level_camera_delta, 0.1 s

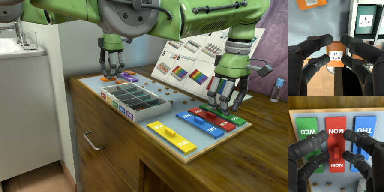R 235 239 512, 0 100 0, -80 0 -60, 20, tips 18 -18 147, 18 18 147, -18 18 146, -18 -18 146. L -112 230 751, 0 100 0, 59 0 -81, 10, tips 18 14 146, 18 -12 146, -18 -17 148, -18 17 148. Base. Camera 309, 2 39 92, 100 -4 0

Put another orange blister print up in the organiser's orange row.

R500501500500500500499t500501500i500500500m500500500r500500500 L530494450500501500502t500501500i500499500m500504499r500496499 B500500500
